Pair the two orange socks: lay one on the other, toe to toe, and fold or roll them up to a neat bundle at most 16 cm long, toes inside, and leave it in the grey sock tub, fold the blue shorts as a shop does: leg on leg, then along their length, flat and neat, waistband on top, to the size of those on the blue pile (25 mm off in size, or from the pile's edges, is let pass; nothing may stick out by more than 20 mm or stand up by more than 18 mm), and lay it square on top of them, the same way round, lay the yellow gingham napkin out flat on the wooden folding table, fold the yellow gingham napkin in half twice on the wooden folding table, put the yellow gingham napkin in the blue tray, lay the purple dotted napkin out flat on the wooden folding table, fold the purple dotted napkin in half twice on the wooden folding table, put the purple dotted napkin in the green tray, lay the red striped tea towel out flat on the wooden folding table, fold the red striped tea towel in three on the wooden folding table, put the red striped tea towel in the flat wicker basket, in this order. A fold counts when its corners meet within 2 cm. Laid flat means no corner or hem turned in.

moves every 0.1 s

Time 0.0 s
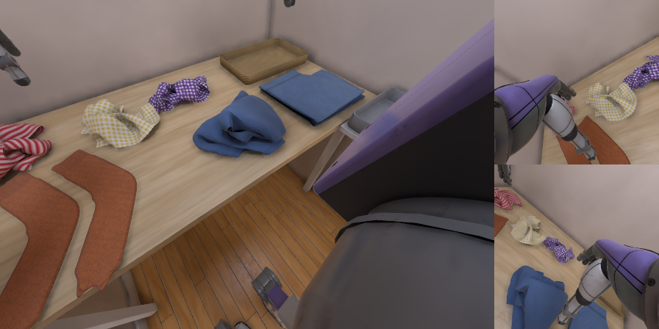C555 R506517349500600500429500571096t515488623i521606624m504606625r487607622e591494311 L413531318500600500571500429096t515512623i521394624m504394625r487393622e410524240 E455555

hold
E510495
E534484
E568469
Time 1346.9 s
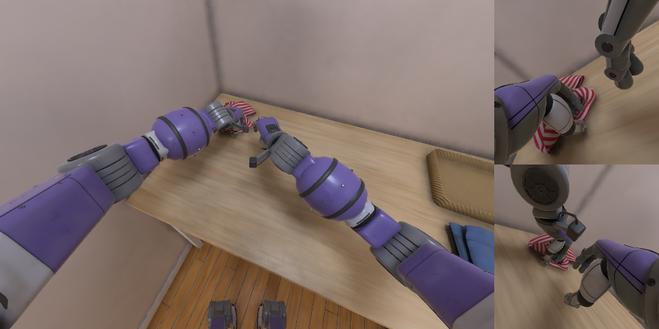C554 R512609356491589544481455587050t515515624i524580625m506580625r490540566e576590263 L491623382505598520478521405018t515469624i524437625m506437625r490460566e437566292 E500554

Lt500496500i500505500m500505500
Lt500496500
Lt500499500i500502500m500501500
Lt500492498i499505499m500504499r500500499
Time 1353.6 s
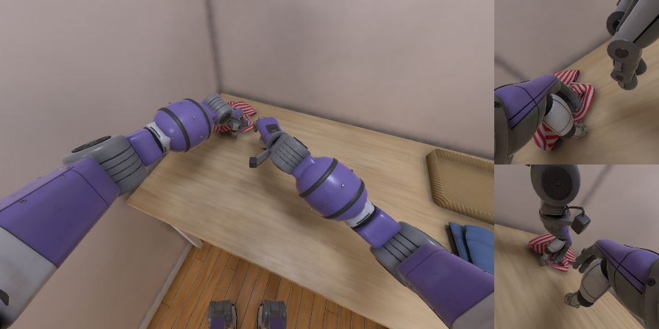C554 R512609356491589544481455587050t515515624i524580625m506580625r490540566e576590263 L490624381502600508474508404031t515476624i524431626m506431625r490460566e440563294 E500554

hold
Li500506500m500505500
Lt501494500i500505500m500505500
Lt501494500
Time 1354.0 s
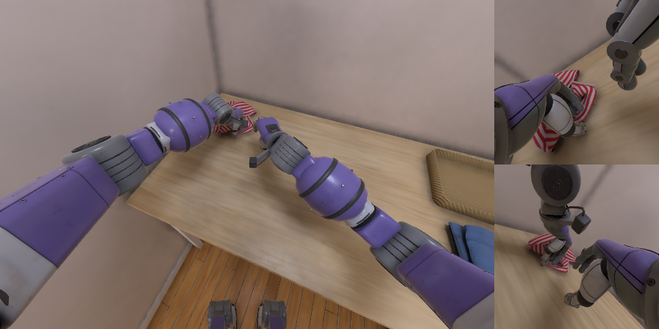C554 R512609356491589544481455587050t515515624i524580625m506580625r490540566e576590263 L491624381502600507474508404021t515474625i524439626m506437625r490460566e440563294 E500554

Lt501493500m500503500
Lt501495499i500503499
Lt501491498i499505499m500504499r500500499
Lt501488496i499507498m500505498r500500497
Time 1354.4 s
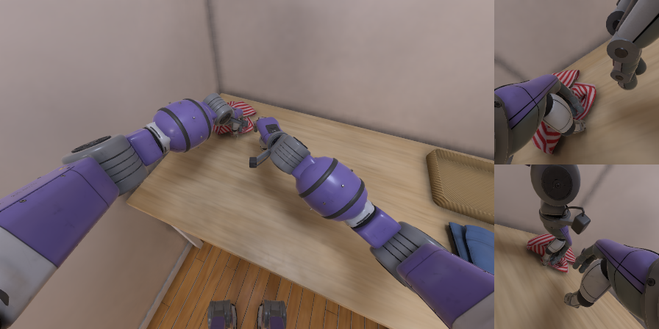C554 R512609356491589544481455587050t515515624i524580625m506580625r490540566e576590263 L490624381502600508474508404011t515468624i523443625m506441625r490460565e440563294 E500554

L500504500t501491498i499505499
Lt500496499r500500497
Lt499499500i500501500r500500497
Lt499501500m500500501
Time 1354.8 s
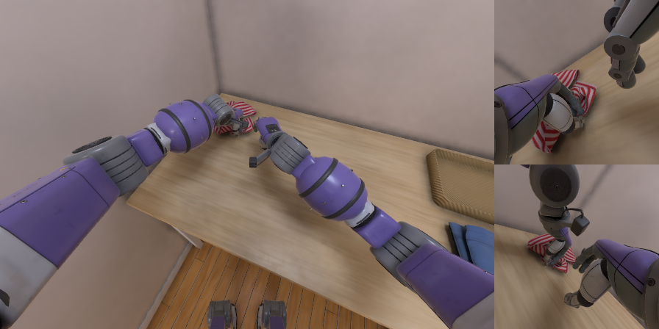C554 R512609356491589544481455587050t515515624i524580625m506580625r490540566e576590263 L491625381502600508474508404003t516462623i523446625m506443624r490460561e440563294 E500554

L499502500499500501500t499502501i500499500r500499498
Lt499503501r500499500
Lm500499501r500500501
L499502500i501500501r500500502
Lt499503501r500500502
Lr500500502
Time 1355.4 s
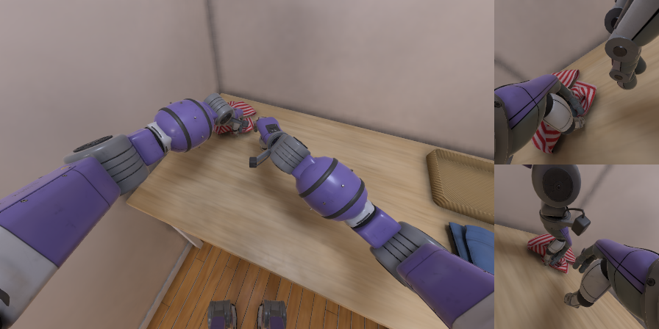C554 R512609356491589544481455587050t515515624i524580625m506580625r490540566e576590263 L491624381502600507474507404005t516464623i524446625m506443625r490459562e440563294 E500554

hold
Lr500501502
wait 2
Lt500497499i499502499m500502499
Lt500490497i498506498m500506498r500499498
L500502500t501482493i498509496m499509496r500500497
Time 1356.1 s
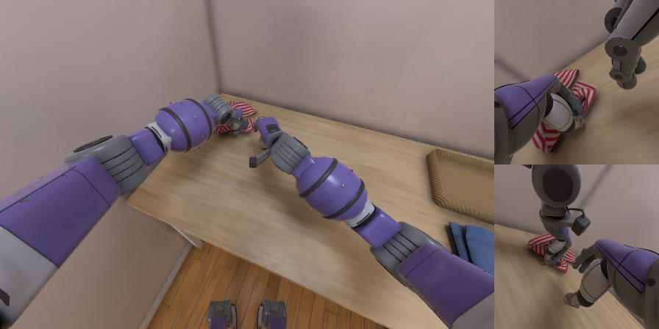C554 R512609356491589544481455587050t515515624i524580625m506580625r490540566e576590263 L491625381502600507474507404000t516461623i523447625m506445624r490459563e440563294 E500554

Lt502482493i498509496m499509496r500500497
Lr500500497
Li498509496r500500497
Li498510496
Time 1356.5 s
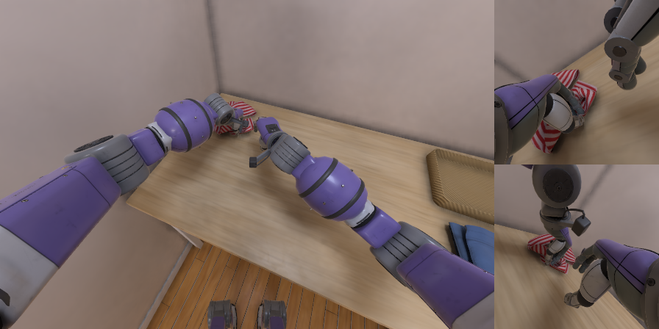C554 R512609356491589544481455587050t515515624i524580625m506580625r490540566e576590263 L491625381502600507474507404000t516460623i523447625m506446624r490460559e441563294 E500554

Lt501482493m500508496r500499497
hold
Lm499509496
Li498511496m499509496r500499499
hold
Lm500509496r500499499
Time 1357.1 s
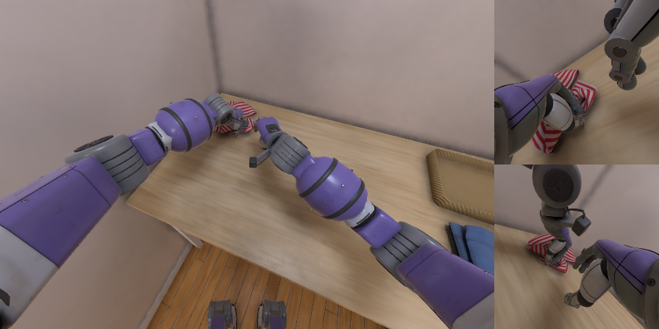C554 R512609356491589544481455587050t515515624i524580625m506580625r490540566e576590263 L491624381502600507474507404000t516461623i523448625m506446624r490457556e441563294 E500554

hold
Lt501481492
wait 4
L499498499
L499494498
L499492498i498511495
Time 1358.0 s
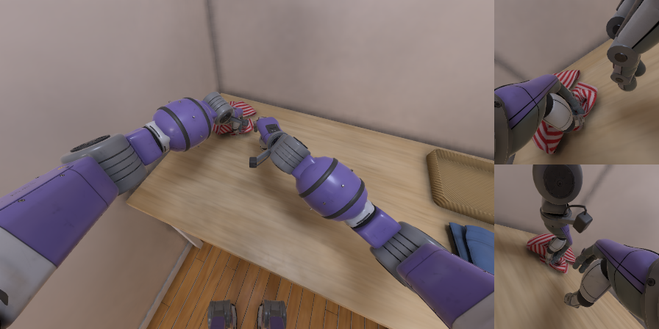C554 R512609356491589544481455587050t515515624i524580625m506580625r490540566e576590263 L490623380501600507474507404000t516460623i523448625m506447624r490457556e440563294 E500554

L501491498
L500491498m499509496
L500491499
L499491499
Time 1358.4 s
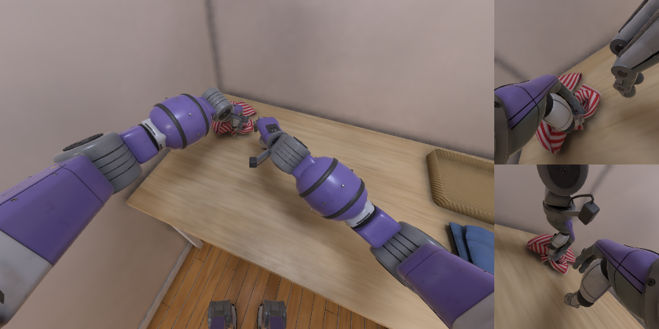C554 R512609356491589544481455587050t515515624i524580625m506580625r490540566e576590263 L490619380501600507474507404000t516460623i525449625m506448624r490457556e438562294 E500554

L500492498
L500495498i496510496
Le498496501
hold
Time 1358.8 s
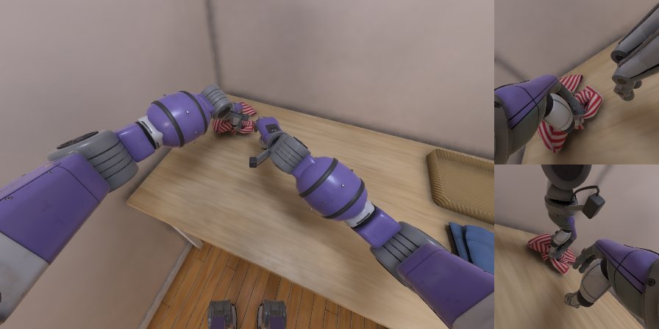C554 R512609356491589544481455587050t515515624i524580625m506580625r490540566e576590263 L490617379501600507474507404000t515460623i523448625m505448624r490457556e436561294 E500554

Li498511496
L500501500
hold
Lt502481492
hold
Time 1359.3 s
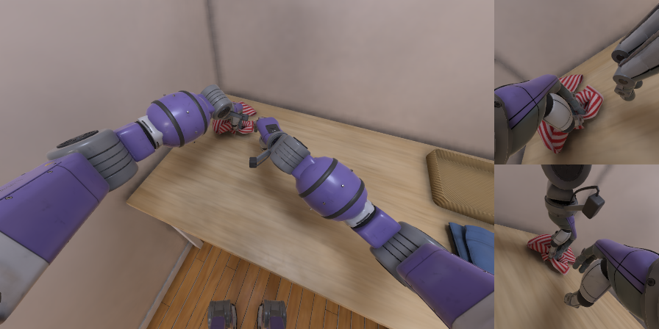C554 R512609356491589544481455587050t515515624i524580625m506580625r490540566e576590263 L490617379501600507474507404000t515460623i524449625m505448624r490457556e436560294 E500554

Le502505498
L501500500e505513494
Le508519492
Le510519491
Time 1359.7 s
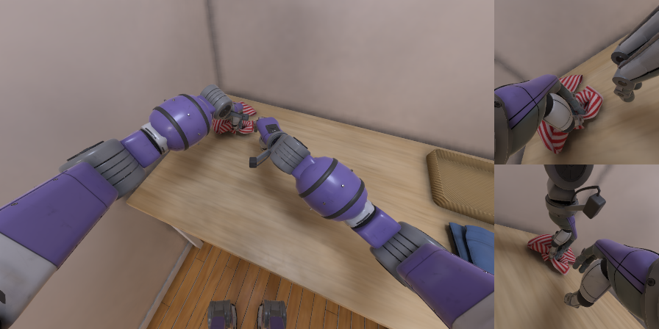C554 R511609356491589544481455587050t515515624i524580625m506580625r490540566e576590263 L491617379502600507474507404000t515460623i524449625m505448624r490457556e438565293 E500554

Le512519490
Le514517490
Le515516491
Le516515491
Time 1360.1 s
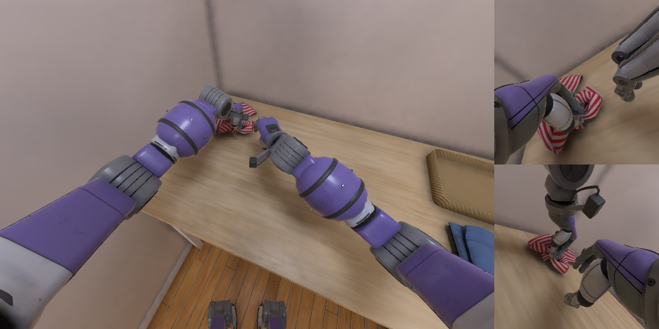C554 R512609356491589544481455587050t515515624i524580625m506580625r490540566e576590263 L491617379502600507474507404000t515460623i525449625m505448624r490457556e444572289 E500554

Le517514491
L500500500e516511492
Le510506495
hold
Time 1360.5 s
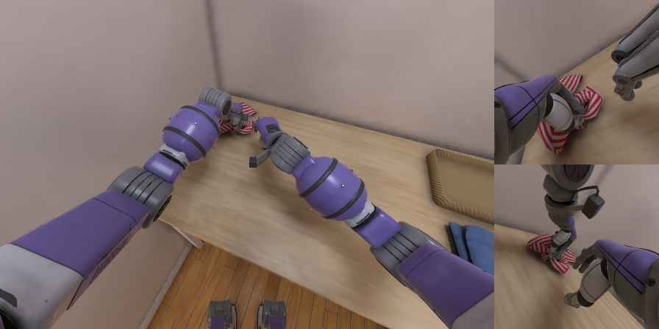C554 R512609356491589544481455587050t515515624i524580625m506580625r490540566e576590263 L490617379502600507474507404000t515460623i525449625m505448624r490457556e450577286 E500554

hold
hold
R507499497 L501493499503499499500
R515498494 L503485498505497499500
R524496491e524493491 L505476497508496498500
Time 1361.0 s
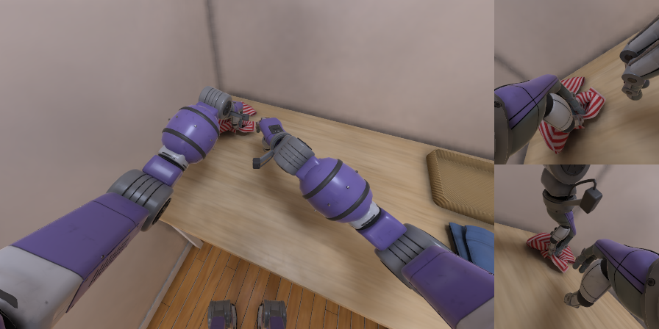C554 R515608354491589544481455587050t515515624i524580625m506580625r490540566e579590262 L491615379502599511476511404000t515460623i525449625m505448624r490457556e449578284 E500554

R530494489e530490488 L507470496510496498500e492506494
R533494488e531489485 L508468496511495498500e486501497
R532495488e530488484 L509468496511495498500e485498500
R528495490 L508468495511496498500e490499499
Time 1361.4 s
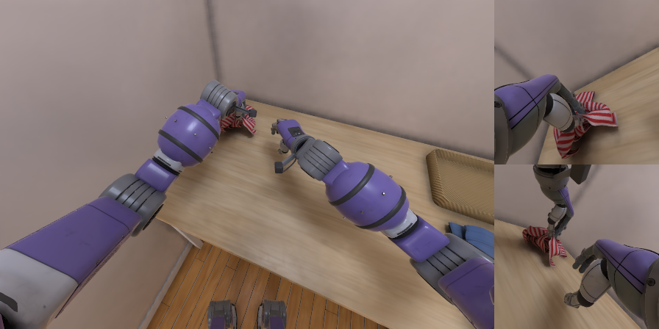C554 R528606350491589545481455587050t515515624i524580625m506580625r490540566e592585256 L494601378504596527483527405000t515460623i525449625m506448624r490457556e445579283 E500554

R524494492501500500500 L508467494510497498500e491498500
R519493495502499501500 L507468492509497498500e490495502
R514493497 L506468491508498499500e493497502
R511492498501499500500 L506468491508499499500e498499501
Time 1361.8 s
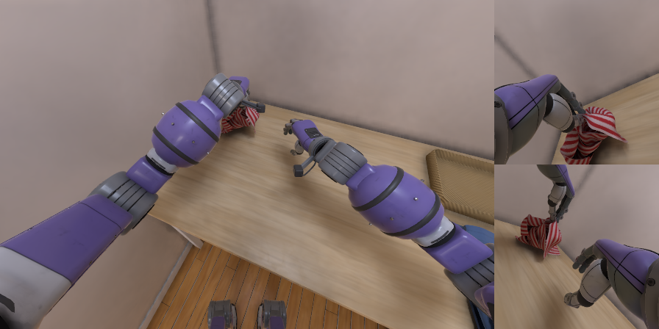C554 R536603347489588546481453586050t515515624i524580625m506580625r490540566e600581251 L497587375505591540488541409000t515460623i525449625m506448624r490457556e441578284 E500554

R511492498502498500500 L506468491508499499500e501499501
R510492498502498501500 L506467491508499499500e502498502
R510493498502498501500 L507467491508499499500e498493506
R510492498 L506467491507499499500e494488509
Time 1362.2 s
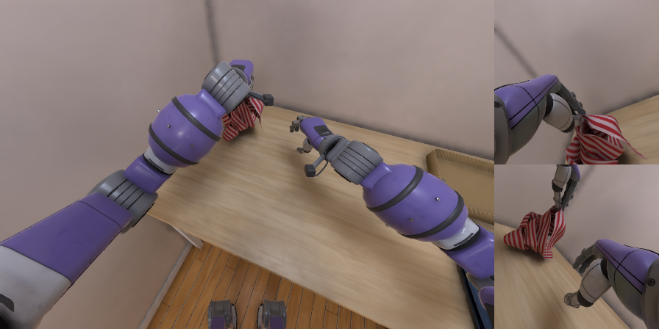C554 R541600347488587548479450584050t515515624i524580625m506580625r490540566e605577249 L500573372506586551490551415000t515460623i525449625m506448624r490457556e441577285 E500554

R510492498502499500500 L505466491507499499500e497489508
R510493498502498500500 L507467490508499499500t502481492e503493506
R510493498502498501500 L507468490508499499500e505495505
R509492499502498501500 L507467490508499499500e506494506
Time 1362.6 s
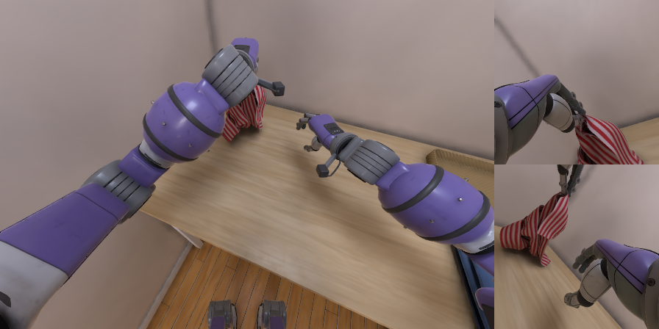C554 R545596346486585550477448582050t515515624i524580625m506580625r490540566e609573247 L503558368506579561492561421000t515460623i525449625m506448624r490457556e441574287 E500554

R507493499502498501500 L506468490507500499500
R506493500503498501500 L505468489507501499500e501490507
R505493500503499501500 L505467488508501499500e494483510
R504494500503499501500 L505468489507501500500e494483510
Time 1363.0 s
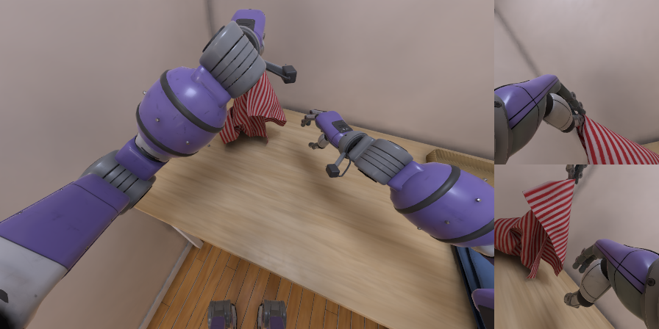C554 R547593346483583553476444579050t515515624i524580625m506580625r490540566e612570245 L505544364507572569493570429000t515460623i525449625m506448624r490457556e441569291 E500554

R504494500503498501500 L504467489507502499500e499486508
R505494500504498501500 L505467489507502499500e502490507
R504494500504498501500 L505467489507502499500e504490507
R503494500503498501500 L504468489507501499500e504489507
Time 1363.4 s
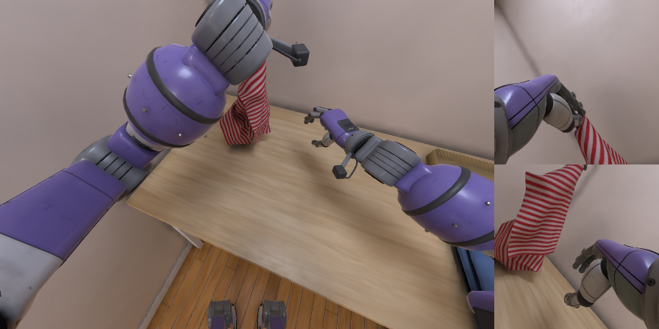C554 R549590346480580557474440576050t515515624i524580625m506580625r490540566e613569243 L507529359510564576492577436000t515460623i525449625m506448624r490457556e442564294 E500554

R504493501503498501500 L504467488508501499500
R505494500503498501500 L504468488508502499500e501485507
R504494500503498501500 L504468488507502499500e496477509
R504494500503498501500 L504469488507502499500m500509495e497477509
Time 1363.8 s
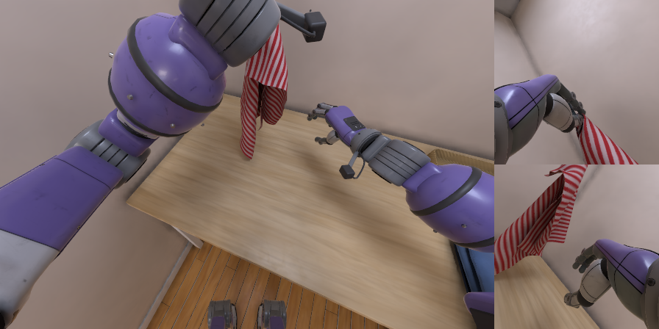C554 R551588346478577560473436572050t515515624i524580625m506580625r490540566e615567241 L509515354513555582492583446000t515460623i525449625m506448624r490457556e442557297 E500554

R504494501503498501500 L504469489507502499500e501482507
R503496500503498501500 L504475492506501499500e504488505
R502496500 L504481494505501499500i496511495
L502492497
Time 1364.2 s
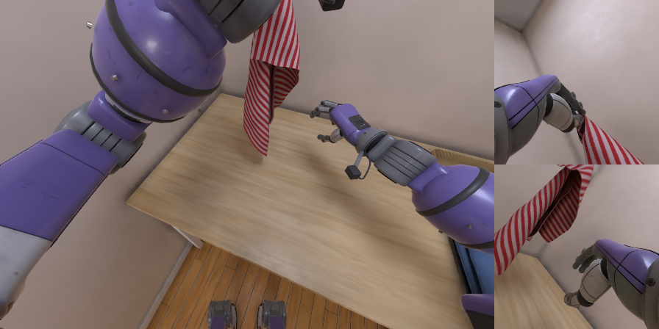C554 R552586346475575562472433569050t515515624i524580625m506580625r490540566e616566240 L511504351515547587492588453000t516460623i524449625m507448624r490457556e443551300 E500554

L500496499
Lt502481492
hold
hold
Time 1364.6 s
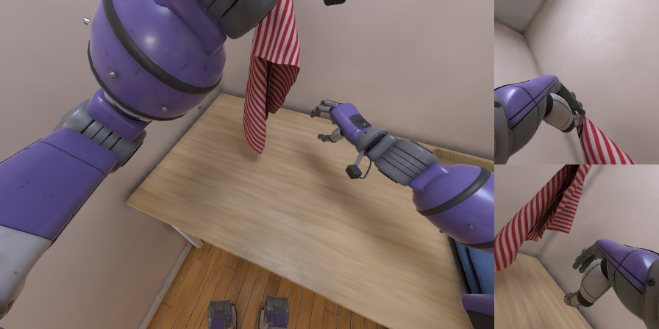C554 R552585346475574562472433569050t515515624i524580625m506580625r490540566e616566240 L511503350515547587492588454000t515460623i524449625m507448624r490457556e443550300 E500554

hold
B498499496
B492496484
B484493467
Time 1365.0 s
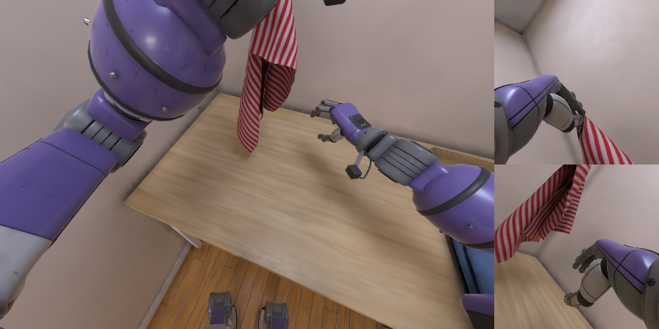C554 R552585346475575562472433569050t515515624i524580625m506580625r490540566e616566239 L511503350516547587492588454000t515460623i524449625m507448624r490457556e443550299 E500554

B476490451
B470488440
B466487433
B466488433
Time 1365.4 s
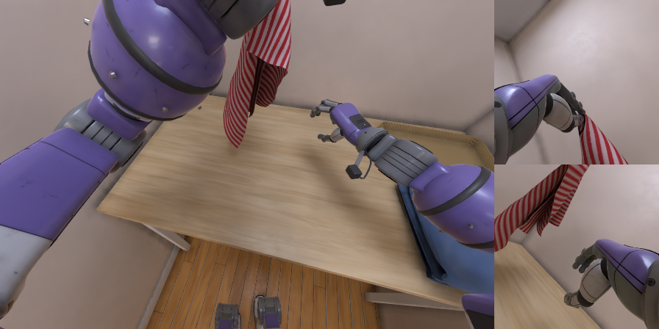C554 R552585346475574562472433569050t515515624i524580625m506580625r490540566e616566240 L511503350516547587492588454000t516460623i524449625m507448624r490457556e443551300 E500554

B469489438
B474490448
B482492462
R500501502500500500500 B491496480
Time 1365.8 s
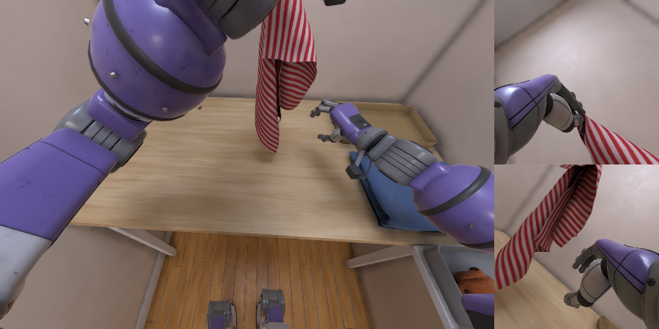C554 R552585346475574562472433569050t515515624i524580625m506580625r490540566e615566241 L511503350515547587492588454000t516459623i524449625m507448624r490457556e443551301 E500554

hold
R498501502
hold
hold
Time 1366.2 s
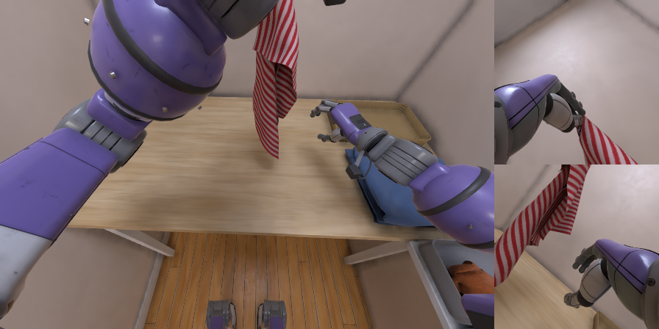C554 R552585346475574562472433569050t515515624i524580625m506580625r490540566e616566239 L511503350515547587492588454000t516459623i524449625m507448624r490457556e443550300 E500554

hold
hold
hold
hold
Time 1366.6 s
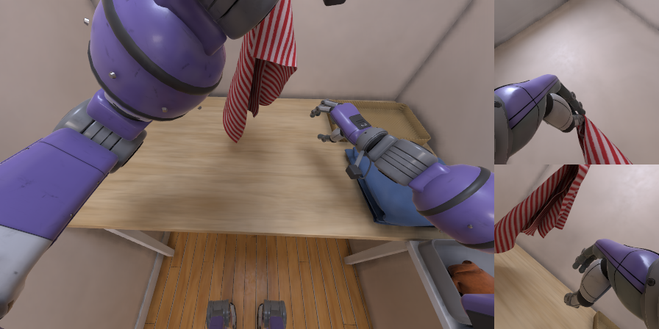C554 R552585346475574562472433569050t515515624i524580625m506580625r490540566e616566240 L511503350515547587492588454000t516459623i524449625m507448624r490457556e443551300 E500554

hold
hold
hold
hold
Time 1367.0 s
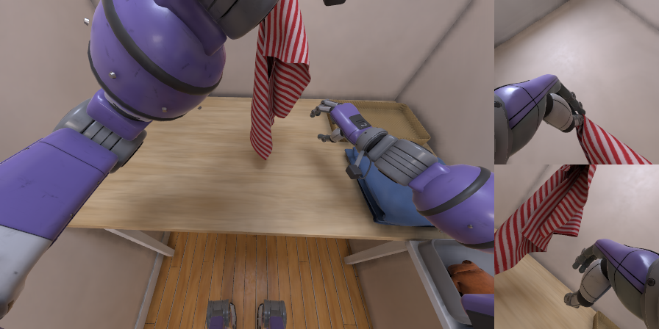C554 R552585346475574562472433569050t515515624i524580625m506580625r490540566e616566240 L511503350515547587492588454000t516459623i524449625m507448624r490457556e443551300 E500554

hold
hold
hold
hold
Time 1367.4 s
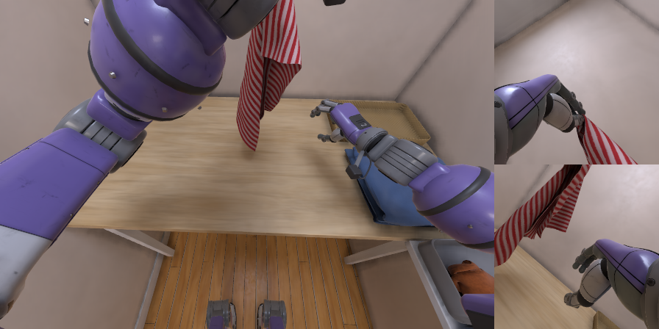C554 R552585346475574562472433569050t515515624i524580625m506580625r490540566e616566240 L511503350515547587492588454000t516459623i524449625m507448624r490457556e443551300 E500554

hold
hold
hold
hold
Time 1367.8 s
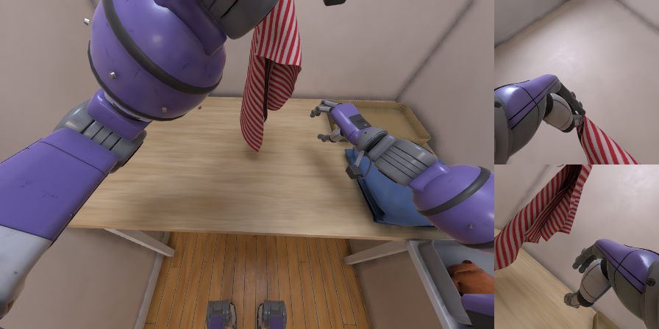C554 R552585346475574562472433569050t515515624i524580625m506580625r490540566e616566240 L511503350515547587492588454000t516459623i524449625m507448624r490457556e443551300 E500554

hold
hold
hold
hold
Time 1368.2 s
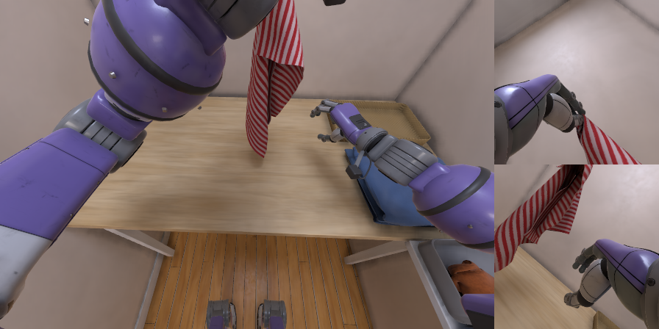C554 R552585346475574562472433569050t515515624i524580625m506580625r490540566e616566240 L511503350515547587492588454000t516459623i524449625m507448624r490457556e443551300 E500554

hold
hold
hold
hold
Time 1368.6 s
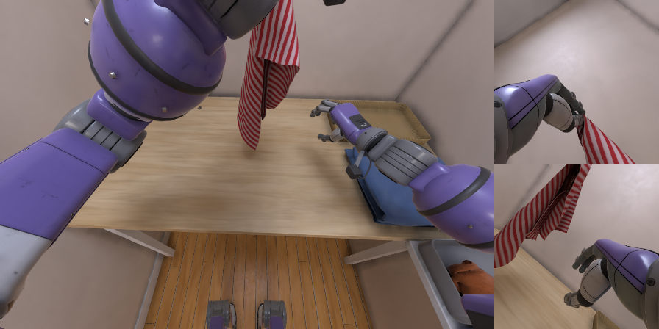C554 R552585346475574562472433569050t515515624i524580625m506580625r490540566e616566240 L511503350515547587492588454000t516459623i524449625m507448624r490457556e443551300 E500554

hold
hold
hold
hold
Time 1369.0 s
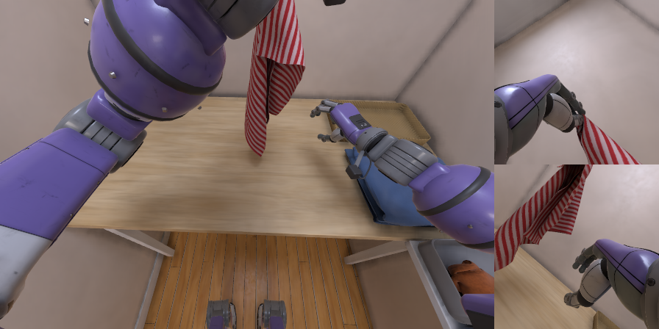C554 R552585346475574562472433569050t515515624i524580625m506580625r490540566e616566240 L511503350515547587492588454000t516459623i524449625m507448624r490457556e443551300 E500554

hold
hold
hold
hold
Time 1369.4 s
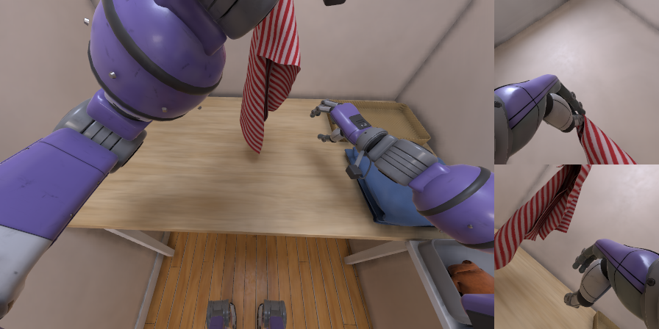C554 R552585346475574562472433569050t515515624i524580625m506580625r490540566e616566240 L511503350515547587492588454000t516459623i524449625m507448624r490457556e443551300 E500554

hold
hold
hold
hold
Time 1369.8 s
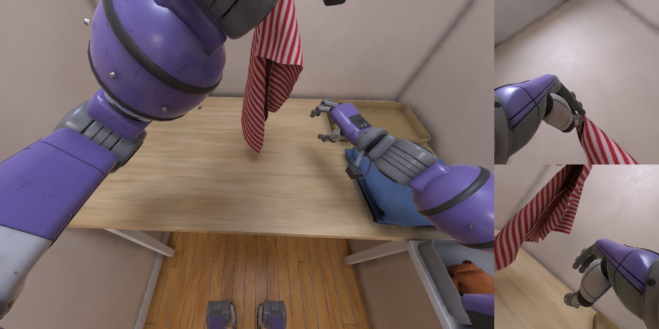C554 R552585346475574562472433569050t515515624i524580625m506580625r490540566e616566240 L511503350515547587492588454000t516459623i524449625m507448624r490457556e443551300 E500554

hold
hold
hold
hold
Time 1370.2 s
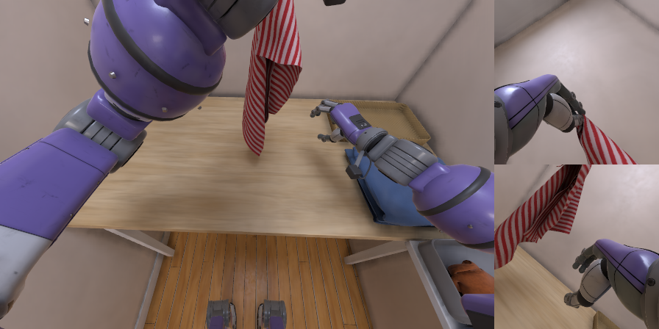C554 R552585346475574562472433569050t515515624i524580625m506580625r490540566e616566240 L511503350515547587492588454000t516459623i524449625m507448624r490457556e443551300 E500554

hold
hold
hold
hold
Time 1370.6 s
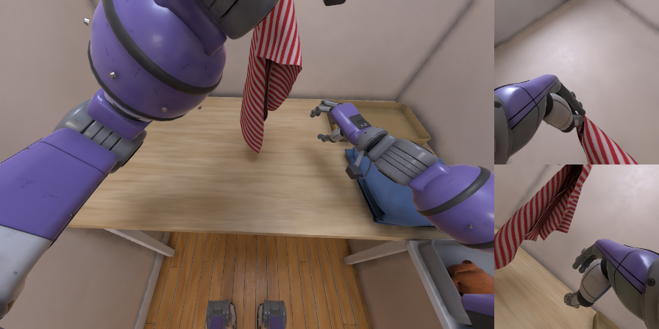C554 R552585346475574562472433569050t515515624i524580625m506580625r490540566e616566240 L511503350515547587492588454000t516459623i524449625m507448624r490457556e443551300 E500554

hold
hold
hold
hold
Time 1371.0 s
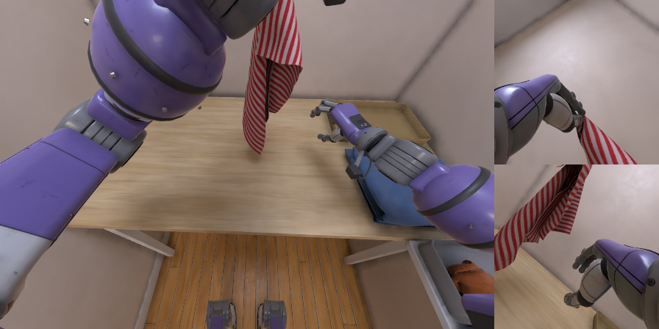C554 R552585346475574562472433569050t515515624i524580625m506580625r490540566e616566240 L511503350515547587492588454000t516459623i524449625m507448624r490457556e443551300 E500554

hold
hold
hold
E500490
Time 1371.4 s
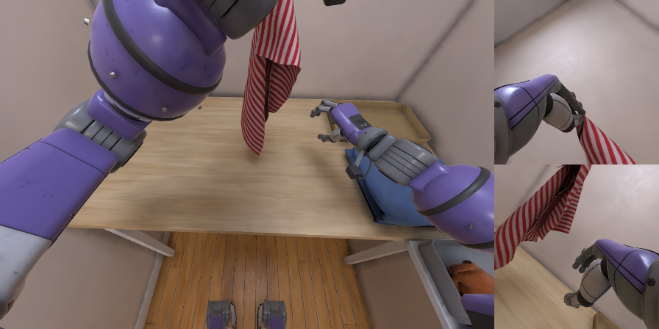C554 R552585346475574562472433569050t515515624i524580625m506580625r490540566e616566240 L511503350515547587492588454000t516459623i524449625m507448624r490457556e443551300 E500554

E500467
E500441
E500428
E500437
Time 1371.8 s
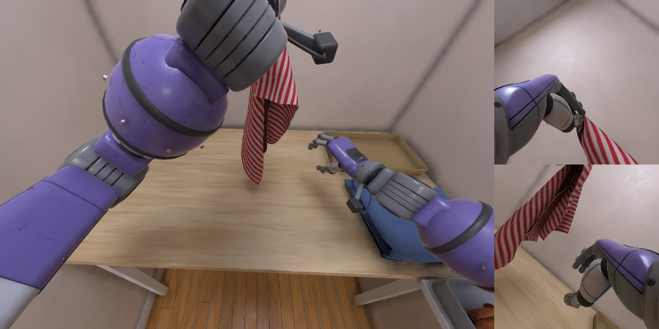C543 R552589344475574562472433569050t515515624i524580625m506580625r490540566e616570237 L511507348515547587492588454000t516459623i524449625m507448624r490457556e443554297 E500543

hold
hold
hold
hold
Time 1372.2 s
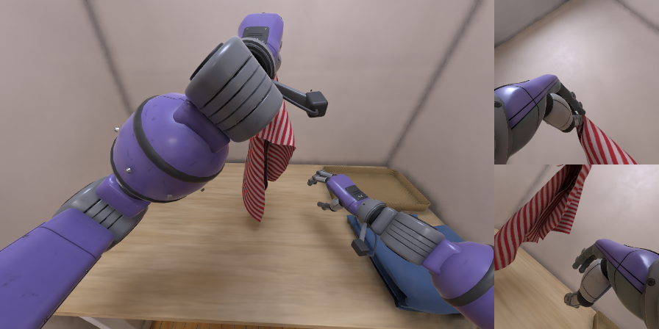C535 R552592342475574562472433569050t515515624i524580625m506580625r490540566e616573236 L511510346515547587492588454000t516459623i524449625m507448624r490457556e443557296 E500536

hold
hold
hold
hold
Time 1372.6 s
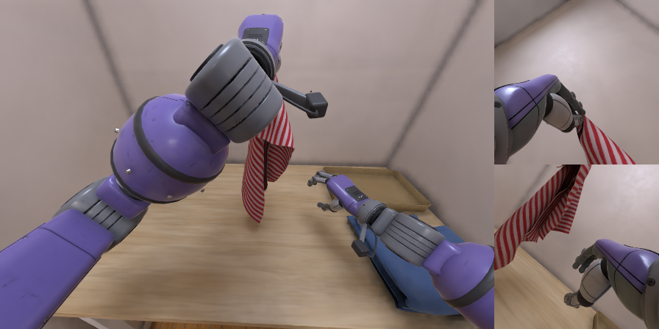C535 R552592342475574562472433569050t515515624i524580625m506580625r490540566e616573236 L511510346515547587492588454000t516459623i524449625m507448624r490457556e443557296 E500535

hold
hold
hold
hold
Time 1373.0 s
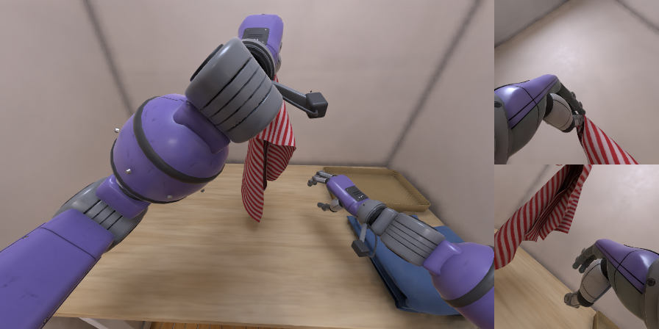C535 R552592342475574562472433569050t515515624i524580625m506580625r490540566e616573236 L511510346515547587492588454000t516459623i524449625m507448624r490457556e443557296 E500535

hold
hold
hold
hold
